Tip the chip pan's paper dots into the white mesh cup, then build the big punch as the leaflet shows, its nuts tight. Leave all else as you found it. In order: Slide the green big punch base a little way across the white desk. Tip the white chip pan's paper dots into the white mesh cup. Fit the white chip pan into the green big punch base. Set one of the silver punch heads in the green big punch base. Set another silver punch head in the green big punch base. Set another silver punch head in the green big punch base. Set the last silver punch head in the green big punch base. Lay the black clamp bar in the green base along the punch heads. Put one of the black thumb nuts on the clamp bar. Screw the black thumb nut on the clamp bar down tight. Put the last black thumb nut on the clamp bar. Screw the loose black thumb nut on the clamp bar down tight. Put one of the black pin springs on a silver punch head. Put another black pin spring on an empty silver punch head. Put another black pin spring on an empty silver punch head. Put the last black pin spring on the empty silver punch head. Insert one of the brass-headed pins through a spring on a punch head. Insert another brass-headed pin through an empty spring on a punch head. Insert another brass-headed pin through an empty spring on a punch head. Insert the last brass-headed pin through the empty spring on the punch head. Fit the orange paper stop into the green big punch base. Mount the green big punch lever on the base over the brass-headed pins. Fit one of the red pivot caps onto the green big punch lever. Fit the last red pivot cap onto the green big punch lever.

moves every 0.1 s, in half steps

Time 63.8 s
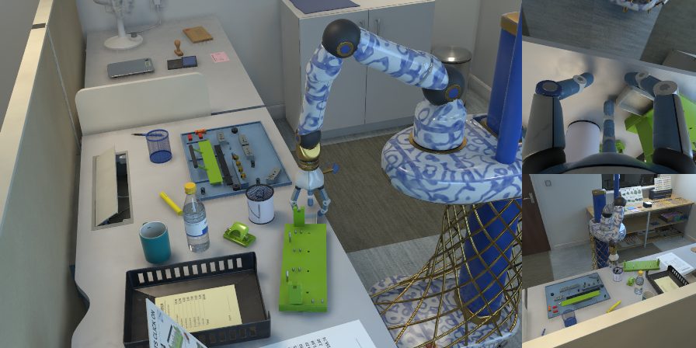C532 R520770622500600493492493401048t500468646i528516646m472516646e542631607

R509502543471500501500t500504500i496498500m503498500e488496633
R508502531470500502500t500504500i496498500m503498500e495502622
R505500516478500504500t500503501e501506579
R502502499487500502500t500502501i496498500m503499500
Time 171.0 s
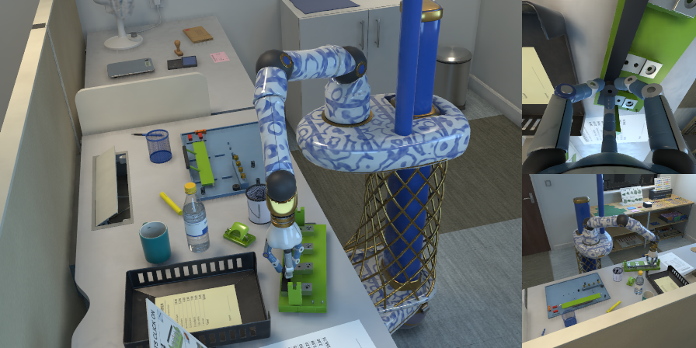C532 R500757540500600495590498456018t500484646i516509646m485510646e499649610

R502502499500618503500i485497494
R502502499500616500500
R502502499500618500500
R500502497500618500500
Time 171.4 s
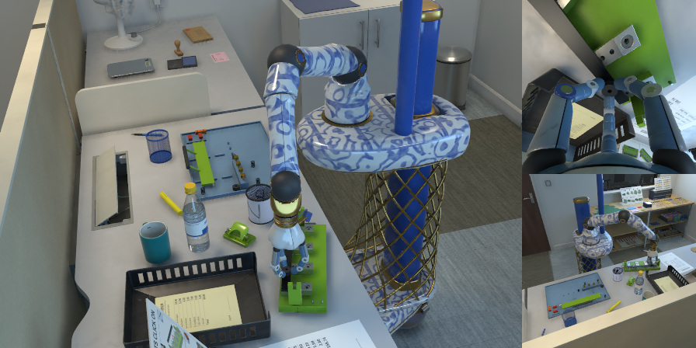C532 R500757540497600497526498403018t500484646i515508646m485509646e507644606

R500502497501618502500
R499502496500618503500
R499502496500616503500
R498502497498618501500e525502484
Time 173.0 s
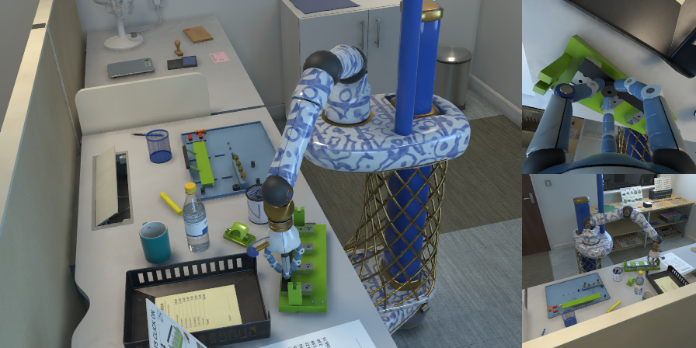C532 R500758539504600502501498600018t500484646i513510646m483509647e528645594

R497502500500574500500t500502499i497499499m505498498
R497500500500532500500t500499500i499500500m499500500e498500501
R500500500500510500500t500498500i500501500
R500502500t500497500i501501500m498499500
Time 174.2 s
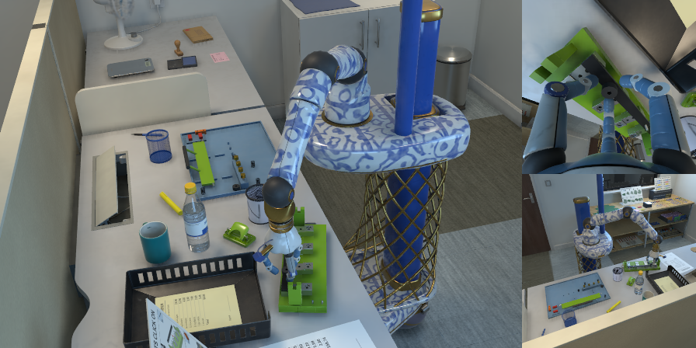C532 R500758539503600504457498590037t500473647i523514647m477513646e527646595

R503498500497388500500
R503498500499390498500
R503498500499388498500
R503500500499388498500
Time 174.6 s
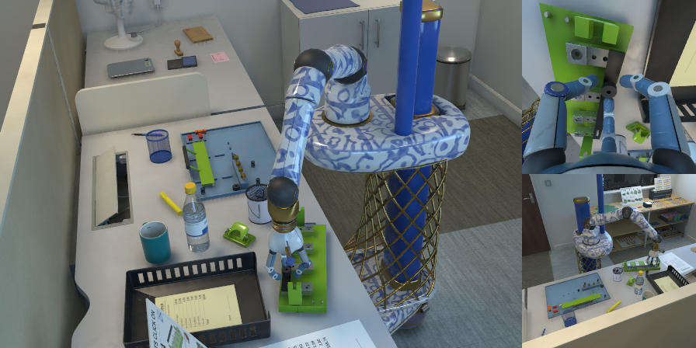C532 R500758539500600503405499530037t500473647i523514647m477513647e523645596

R501498502499388498500
R501498502499390498500
R501500502499390498500
R501500502499390498500
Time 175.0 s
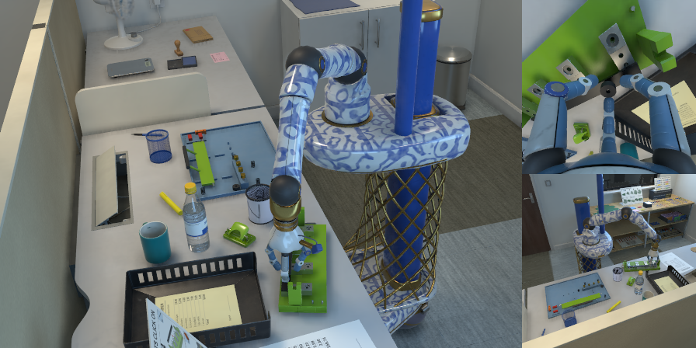C532 R501758539498600501413499451037t500473647i523514647m477513647e518644599

R501500504500388497500e466502518
R500498503502388499500
R500500503500392497500
R501500502500390497500
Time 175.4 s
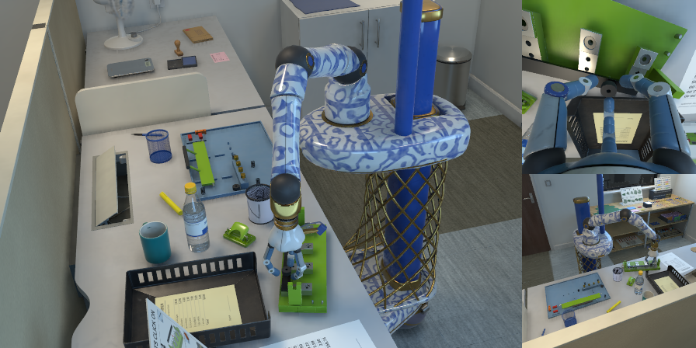C532 R501758540498600500477499403037t500473647i523514647m477513647e512644603

R498500501500388497500
R498498501500388497500
R498498501502390499500
R498500501500390500500e467518516
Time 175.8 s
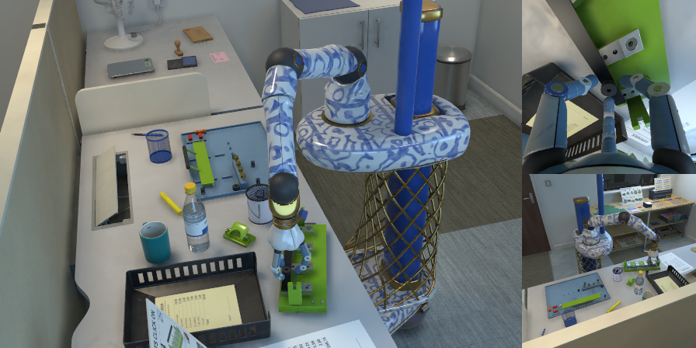C532 R500757540499600499555500417037t500473647i523514647m477513647e505646606

R498500501502390499500
R497500500500388497500
R499500498502390499500
R500500500502388499500
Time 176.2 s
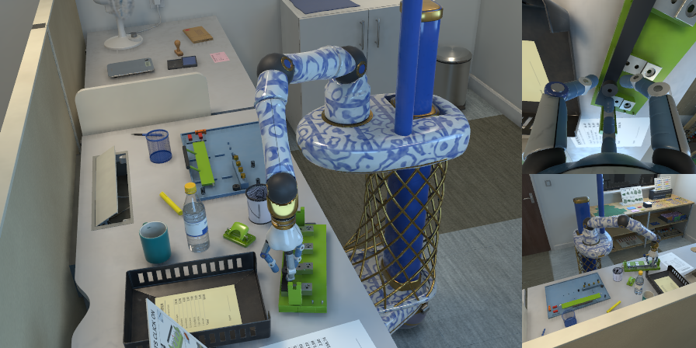C532 R500757539500600500599500484037t500473647i523514647m477513647e500651609

R502498499500388500500
R499498498500388500500
R499500498500388500500
R499500498502406499500t500505500i496497500m504498500
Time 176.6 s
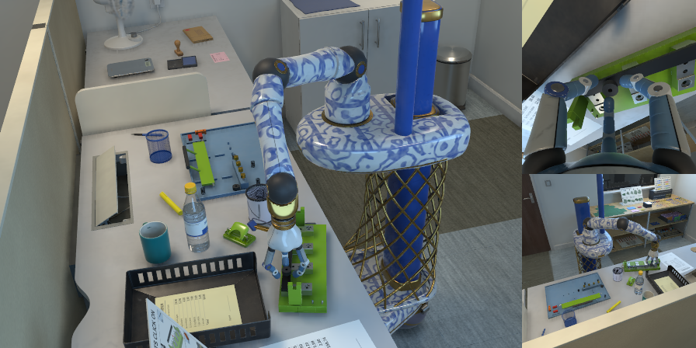C532 R500757539500600500580500561036t500473647i523514647m477513647e496655610

R500500500500448500500t500506500
R502500499500484500500t500506500i496497500m504498500
Rt500506500i496497500m504497500
Rt500506500i496497500m504497500
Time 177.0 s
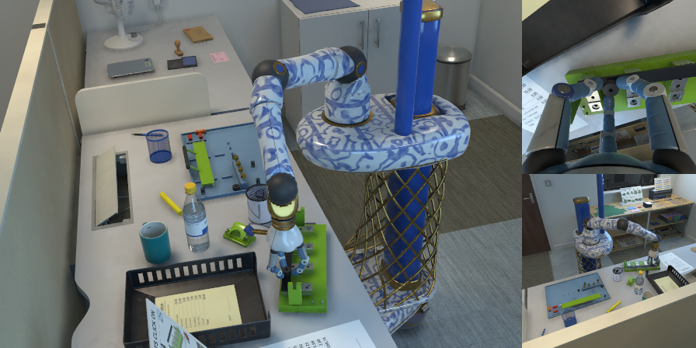C532 R500757539500600500570500571024t500482647i518510647m482510647e496656611

Rt500506500i495497500m504497500
Rt500506500i500500499m505498500
Rt500503498i496498498m503499498
R501500502t500506496i490495495m508496495
Rt500507495i487493494m510494494
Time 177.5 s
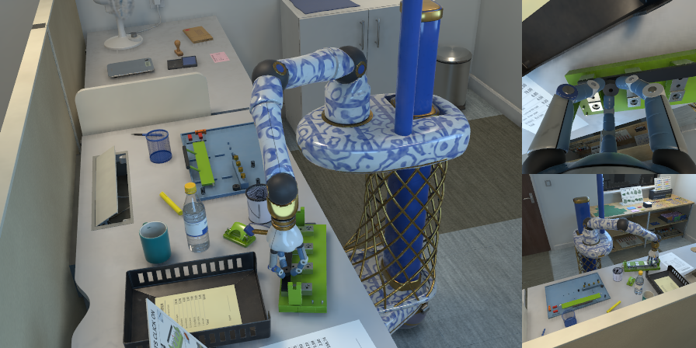C532 R500757539500600500570500571019t500484647i517510647m484509646e496656611

Ri489494495
Rm509496496
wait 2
R500498500498546501500e500498500
R498498501498592501500
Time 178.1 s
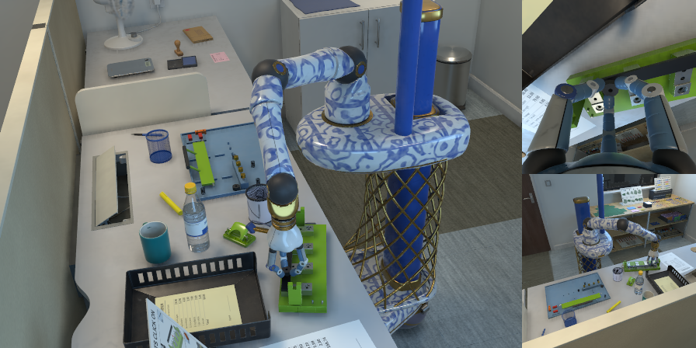C532 R500757539500600500585500553018t500485646i517509647m485509646e496656611

R500498503500610500500
R501498502500610500500t500509496i487493494m511494495
R501498502500612500500t500511495i486493493m512494494
R501498502501610502500i485493493m512494494
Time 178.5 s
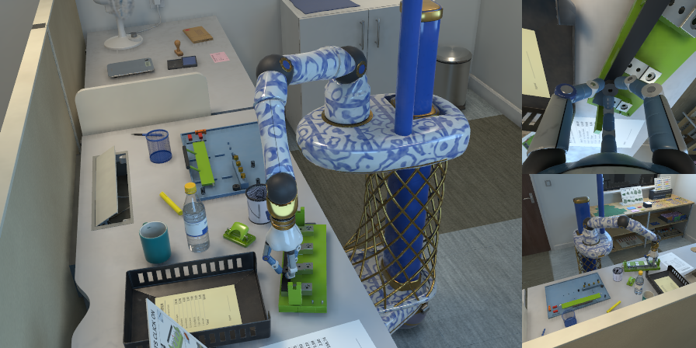C532 R500757540500600500597500476018t500484646i517508646m485508646e499652609

R501498502501612502500
R501498502498612501500
R500498500498612501500
R502498499500612500500
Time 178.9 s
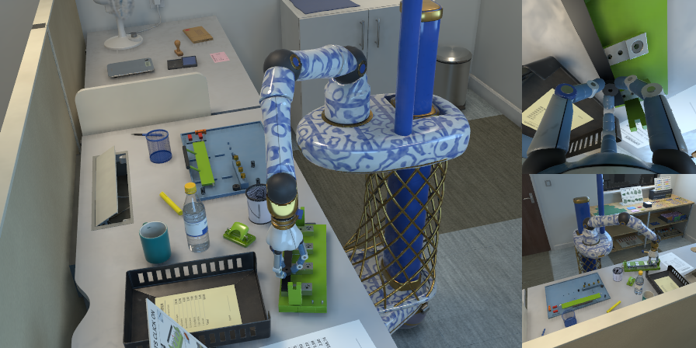C532 R500757540500600500547500412018t500484646i517508647m485508646e504648606

R502498499500610500500
R502498499501612502500e522490489
R502498499501612502500
R502498499498612501500
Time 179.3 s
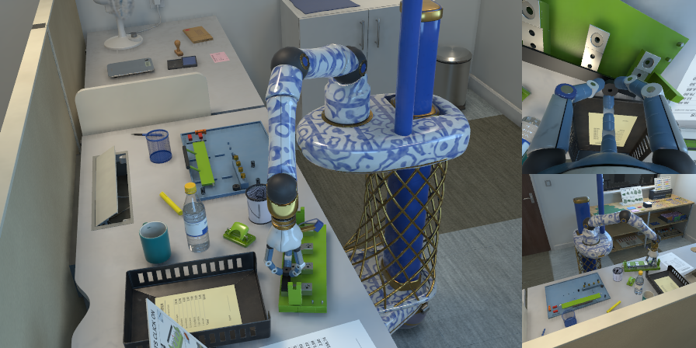C532 R500757540500600500468500405018t500484646i516508646m485508646e509645604

R502498499498610501500
R500498497501612502500
R500498497501612502500
R500498497500610503500
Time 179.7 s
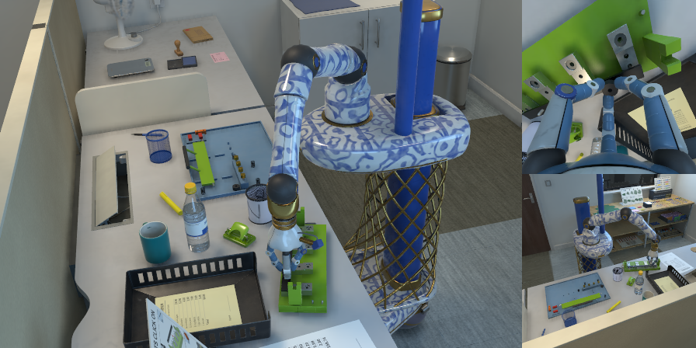C532 R500757540500600501413501450018t500484646i516508646m485508646e515643601

R499498498500610503500
R498498497498612501500
R498498497498610501500
R496498498500610503500
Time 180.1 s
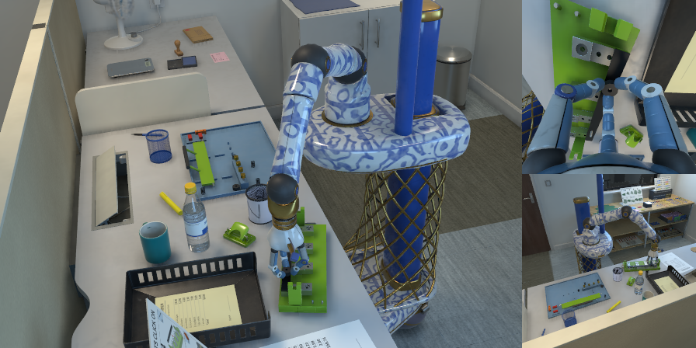C532 R501757539500600500408500539018t500484646i516509646m484508646e522642598

R497498500501610502500
R497498500501612502500
R497498500500610503500e523502491
R497498500500610503500
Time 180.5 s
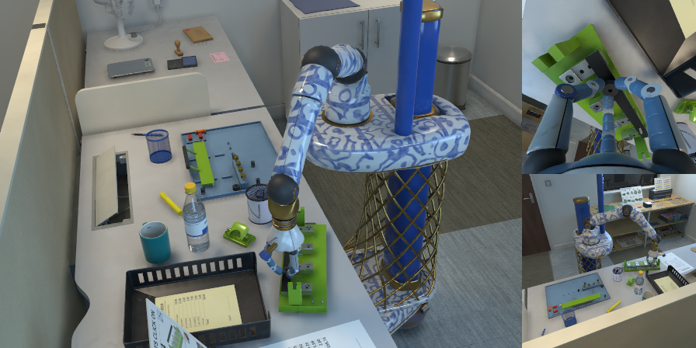C532 R500757539500600500466500594018t500485646i516509647m484508646e528643595

R496498501500612500500
R496498501500604500500t500508496i490494494m510496495
R498498501501568502500t500503499i497498499m504498499
R498498501501530502500t500499500i501500500m499500500
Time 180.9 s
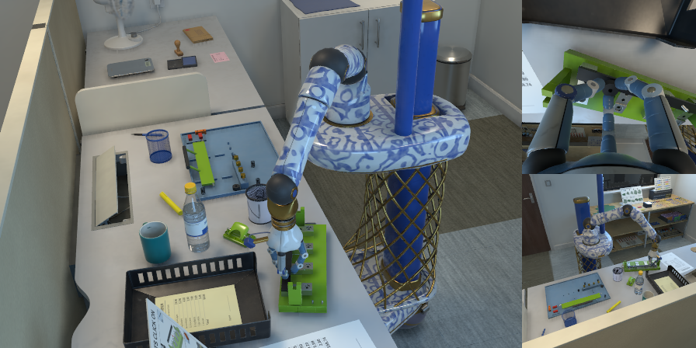C532 R500757539500600500527500596019t500484646i517509647m484508647e532644594

R498498501500508500500t500498500m499500500
R498500501500502500500t500498500i501501500m499501500
Rt500498500i502501500m499501500
Rt500494500i505503500m496503499
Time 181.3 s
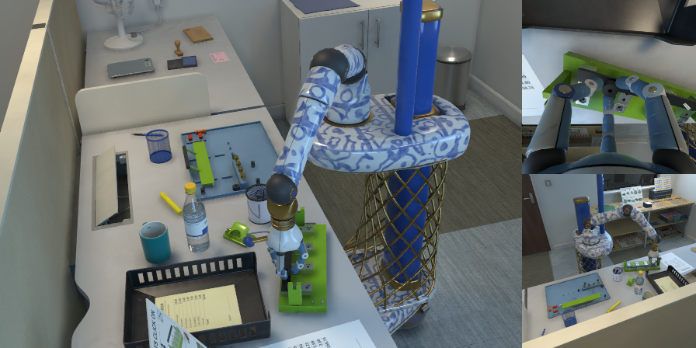C532 R500757539500600500529500596024t500481647i518510647m481510647e533644593

Rt500492500i505503500m493505499
R501500502500486500500m495504500
R501500502500446500500m498502501
R501498502500408500500
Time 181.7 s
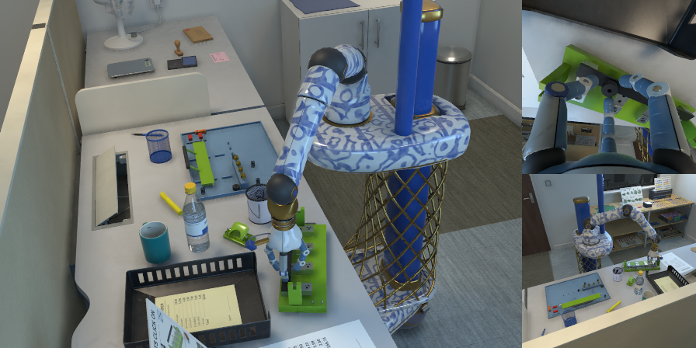C532 R500758539500600500503500600037t500474647i522513647m476514647e532644594

R501498502499390498500m501500500
R501500502499388498500
R500500500500388500500
R502500499502388499500
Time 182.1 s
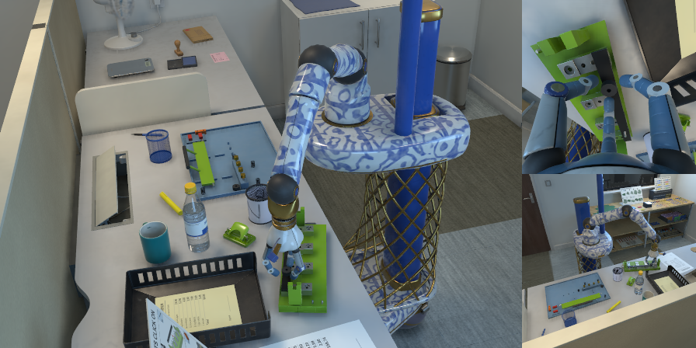C532 R500757539499600500428500570036t500474647i523513647m477514647e526642596

R501498502502390499500
R500500503499390498500
R500500500499390498500
R500500500500390497500
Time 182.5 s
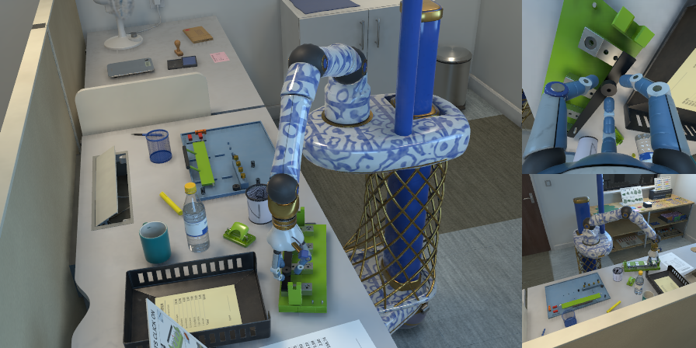C532 R500757539500600500400500495036t500474647i523513647m477514647e520642599

R501500502502390499500
R500498503500390500500
R501500502500390497500
R498500501500390497500e463512517
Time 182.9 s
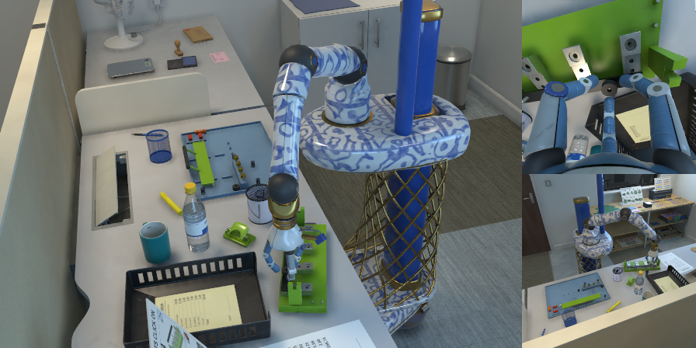C532 R500757540500600500435500424036t500474647i523513647m477514647e514643602

R498500501502388499500
R498498501500388500500
R500500500500388500500
R500500500500390497500
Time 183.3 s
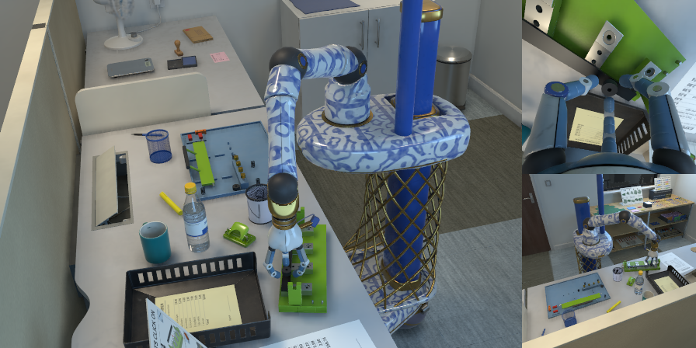C532 R500757540500600500512500401036t500474647i523513647m477514647e508646605

R500500500500390497500
R498500501500388500500
R500500500500388500500
R502500499502390499500
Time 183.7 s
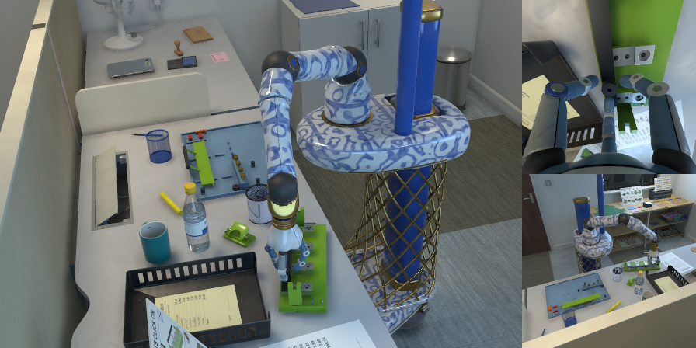C532 R500757540500600500581500442036t500474647i523513647m477514647e503649607

R500500500502390499500e473522514
R500500500499388498500
R499500498499390498500
R500500497500390500500
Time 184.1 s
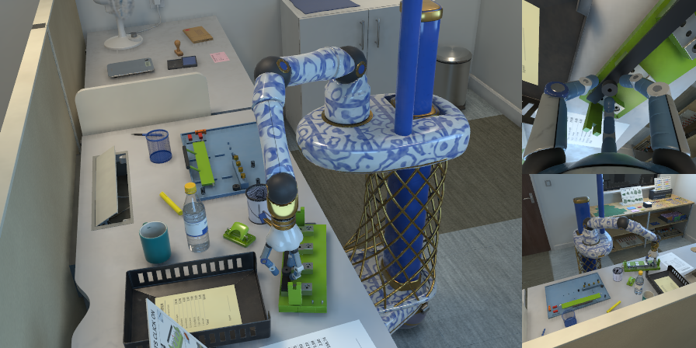C532 R500757539500600500598500520036t500474647i523513647m477514647e498653610

R502500499500390500500
R500498500500402500500t500504500i496497500m503498500
R500498500500444500500t500505500i495497500m504497500
Rt500505500i495497500m504497500
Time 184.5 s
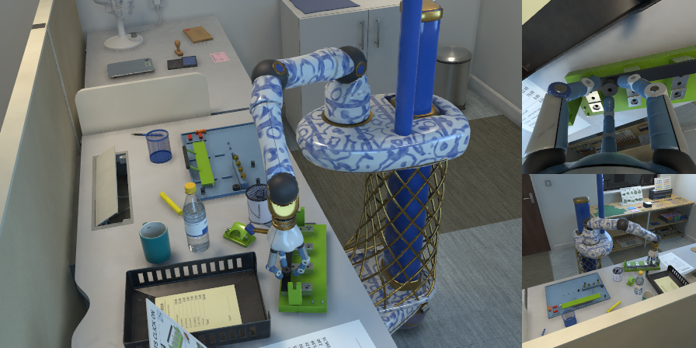C532 R500757539500600500573500569029t500478647i519511647m480512647e496656611

R500500500t500505500i495497500m504497500
Rt500505500i495497500m505498500
Rt500505500i499500499m505498500
R500500500t500505500m502499500
Rt500502499i495497498m503498499
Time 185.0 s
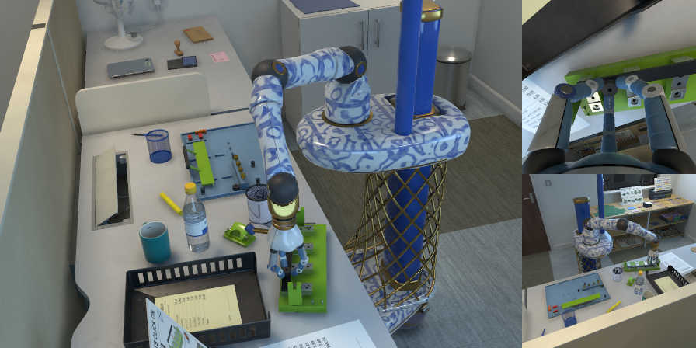C532 R500757539500600500573500568020t500483647i517510647m484509647e496656611

Rt500505497i489493496m508495496
Rt500507496i486492494m511494494
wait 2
R500500500500548500500i488493494
R500500500500598500500
R498500501500618500500i487493494m510494495e514484492
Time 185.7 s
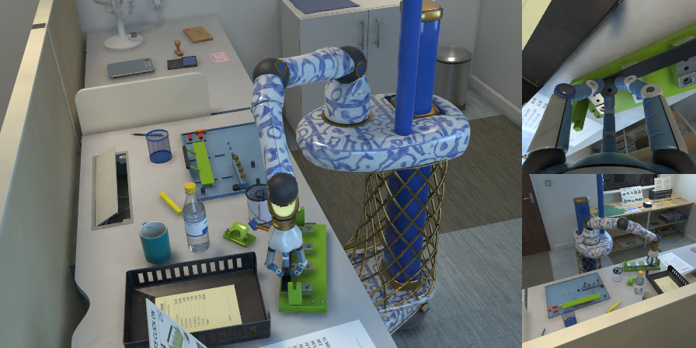C532 R500757539500600500592500540019t500484646i516508647m485510646e497654610

R498498501498620501500t500509496i486493493m511493494
R498500501500618503500t500510495i484492492m512492493
R498500501501618502500m513491493
R500498503500618500500
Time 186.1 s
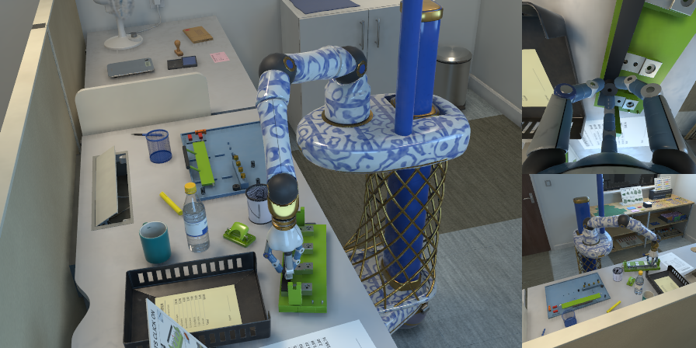C532 R500758540500600500589500454018t500484646i516508647m485509646e501650608

R500498503498620501500e516486491
R500500503500620500500
R501500502500620500500
R501498502501620502500
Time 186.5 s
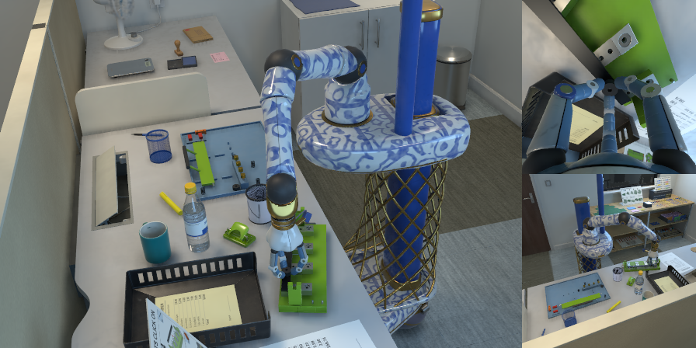C532 R500758540500600500521500402018t500484646i516509647m485509646e505647606

R501498502501618502500
R501498502500618503500
R501500502500618503500
R501500502498618501500
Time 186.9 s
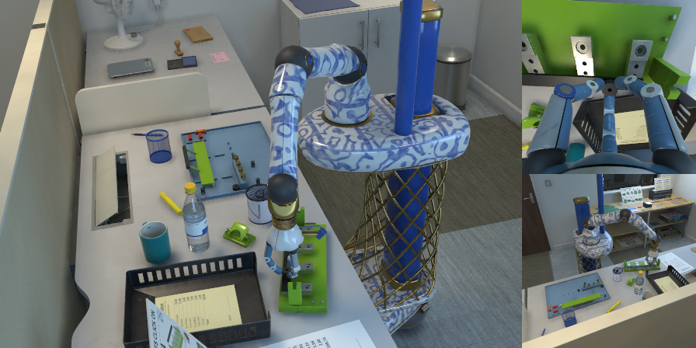C532 R500758540500600500438500422018t500484646i516508647m485509646e512644602

R500498500500618500500
R500498500500620500500i483493492m512491493
R500500500501618502500
R500498500500618503500
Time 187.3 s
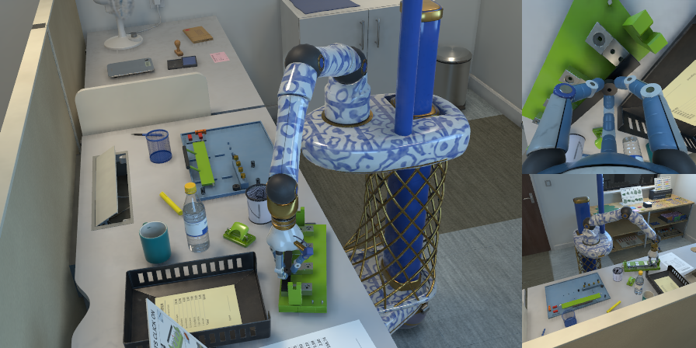C532 R500758540500600500400500499018t500483646i516508647m485508646e519643599

R500498500500618503500
R500498500501620502500
R500498500500618500500e526502488
R500498500498618501500
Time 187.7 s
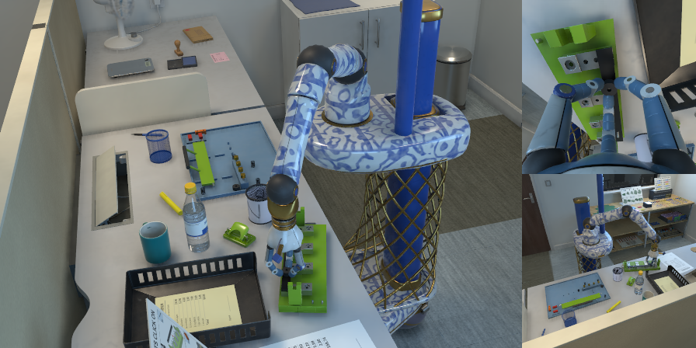C532 R500758540500600500435500576018t500483646i515509647m484508646e525642596

R500498500500620503500
R500498500501620502500
R499498498501612502500t500508497i489494495m510495495
R500498500500572500500t500503499i496498499m504498499
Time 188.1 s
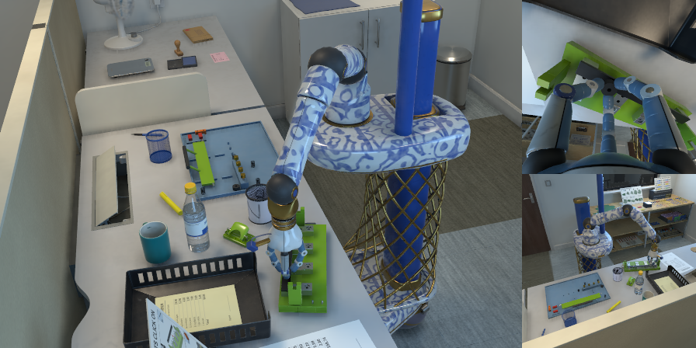C532 R500758539500600500516500599019t500483646i515509647m484508646e532644594

R500498500500532500500t500499500i501500500m500499500
Rt500498500m499500500
Rt500498499i501501499m498500499
Rt500498499i502501499m498501499
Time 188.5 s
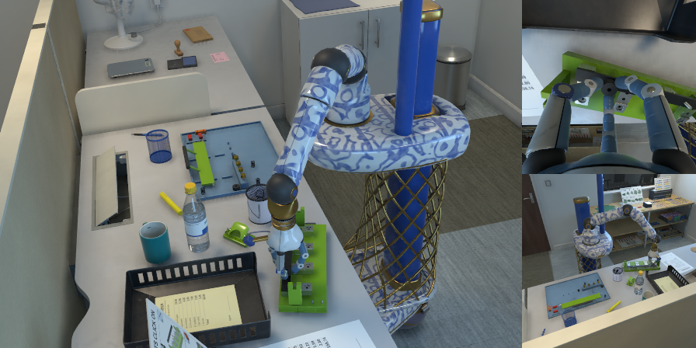C532 R500758539500600500530500595023t500481646i517509647m482510647e533644593

R500500500t500495500i505504499m495502499
Rt500493501i506504500m495503500
R500500500500484500500
R501500502500442500500i502501500
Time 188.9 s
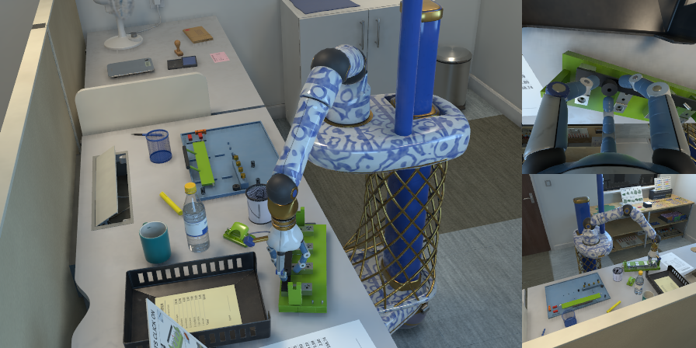C532 R500758539500600500526500597035t500475647i522513647m477512646e533644593

R501500502500404500500
R500500503500390500500m500501500
R501500502499390498500
R501498502500388497500
